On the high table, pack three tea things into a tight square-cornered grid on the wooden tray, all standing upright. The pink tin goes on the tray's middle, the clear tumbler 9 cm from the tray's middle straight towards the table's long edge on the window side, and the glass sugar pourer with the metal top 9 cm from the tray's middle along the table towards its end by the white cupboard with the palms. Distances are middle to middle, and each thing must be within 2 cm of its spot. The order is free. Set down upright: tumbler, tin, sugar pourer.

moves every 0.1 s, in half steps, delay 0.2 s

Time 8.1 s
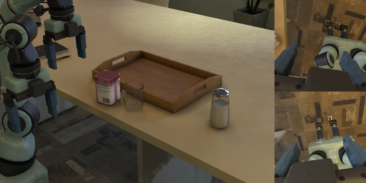C528 R433626459500600500430500429094e364597467 L446610515500600500430500429094e394591551

hold
L501502502500498500500
L503504503499496498500
L509508510501490496500
L515514517502484491500
L524522526503474487500
L529528536501468483500
L535532542503462481500
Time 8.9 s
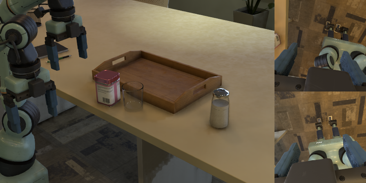C528 R433626459500600500430500429094e364597467 L447611516502600500433502426094e392591551

L536536546502458479500
L538536547504456478500
L539538549504456478500
L539536549504456478500
L536534548502456479500
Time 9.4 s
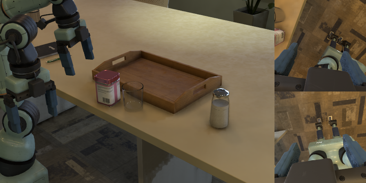C528 R433626459500600500430500429094e364597467 L454618525515599505457511410094e385592551

L537534550502456477500
L536534548504456476500
L536536548504456478500
L536536548504456478500e479502462
L534534548504456478500
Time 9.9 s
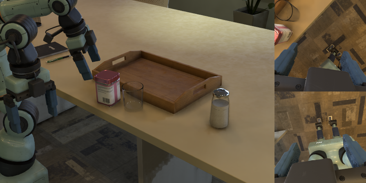C528 R433626459500600500430500429094e364597467 L462625534527595513488517402094e378593548

L535534550504456478500
L535536550504456478500
L536536552502456477500
L537536552502456477500
L537536552502456477500
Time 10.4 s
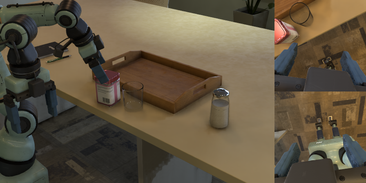C528 R433626459500600500430500429094e364597467 L469632544535590525520519404094e375593540

L536536552504456478500
L535536550504456478500
L535534550504456478500
L535534550504456478500
L534534548504456478500
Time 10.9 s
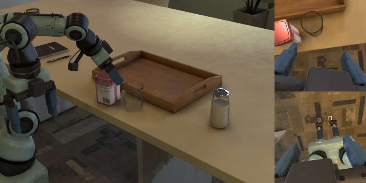C528 R433626459500600500430500429094e364597467 L476639554539584538550515415094e378593532

L533536551504456478500
L531534550502458479500
L528534548502460479500
L524530541503464481500
L520526534502470485500
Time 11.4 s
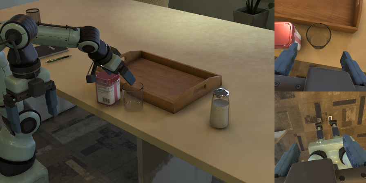C528 R433626459500600500430500429094e364597467 L482646563538578550573509432094e386593523

L515520525501478489500
L511514516502484491500
L507508510
hold
hold
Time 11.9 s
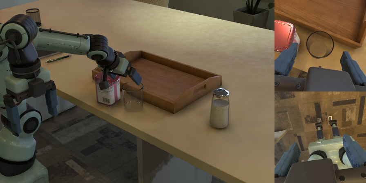C528 R433626459500600500430500429094e364597467 L486651569534574558586501448094e394594518

hold
hold
L501504502
L502510506
L505520511
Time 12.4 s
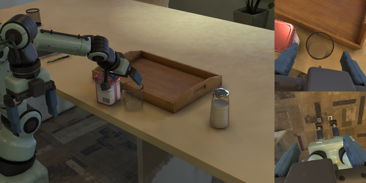C528 R433626459500600500430500429094e364597467 L487651570534573559586500449094e395594517

L509530516
L514542521
L517552524
L516560529
L516562529
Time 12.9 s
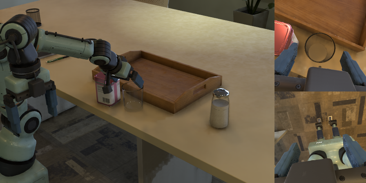C528 R433626459500600500430500429094e364597467 L488656572534573559586500449094e398594517

L516562527
L515560525
L512552521
L509542518
L508530512
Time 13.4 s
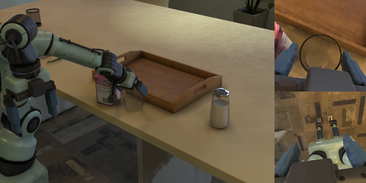C528 R433626459500600500430500429094e364597467 L491667577534573559586500449094e407594518

L505522509
hold
L501506504
hold
hold
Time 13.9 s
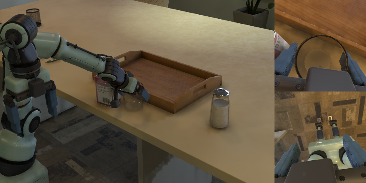C528 R433626459500600500430500429094e364597467 L493673580534573559586500449094e412595519

hold
L500500500500500500493
hold
L500500500500500500493
hold
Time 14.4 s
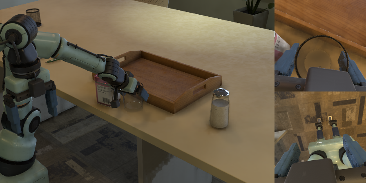C528 R433626459500600500430500429094e364597467 L493673580534573559586500449087e412595519

L500500500500500500493
hold
hold
L500500500500500500504
hold
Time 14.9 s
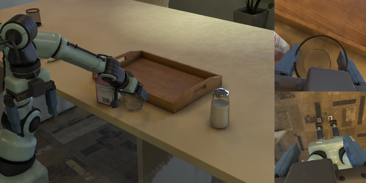C528 R433626459500600500430500429094e364597467 L493673580534573559586500449082e412595519

hold
hold
hold
L500494500
L501484502
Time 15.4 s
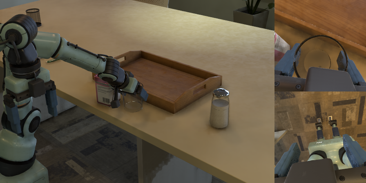C528 R433626459500600500430500429094e364597467 L493673580534573559586501449082e412595519

L502468501
L502450501
L504426501
L507410504
L519408517500502500500
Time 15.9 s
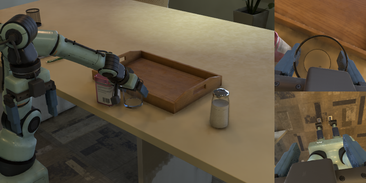C528 R433626459500600500430500429094e364597467 L493668580534573559586500449082e410595520

L533418534500504500500
L547444555500508500500
L559466571500510500500
L565486582499512498500
L564494588499514498500
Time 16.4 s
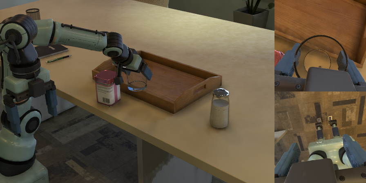C528 R433626459500600500430500429094e364597467 L499653586536573558585501447082e408593527

L561500591501514498500
L558502589502514499500
L555506591502514499500
L551510594500514500500
L548512597500514500500
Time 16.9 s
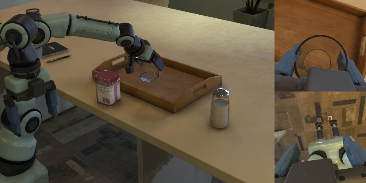C528 R433626459500600500430500429094e364597467 L511653603541573554580500440082e418593542

L546514597500514500500
L546514597500514500500
L546514597502514499500
L546512597501514498500
L546512597501514498500e540552584
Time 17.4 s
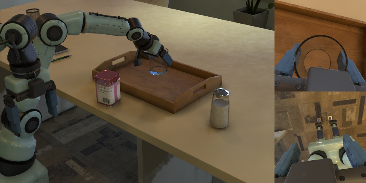C528 R433626459500600500430500429094e364597467 L521655621546574550574500432082e427598557

L546510597499514498500
L546514597500514500500
L538522591500512500500
L534534578500510500500
L523544554
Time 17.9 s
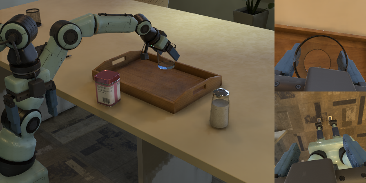C528 R433626459500600500430500429094e364597467 L530658640550574545567500426082e436609573

L516548533501504498500
L508542514
L504530505
L500516500
hold
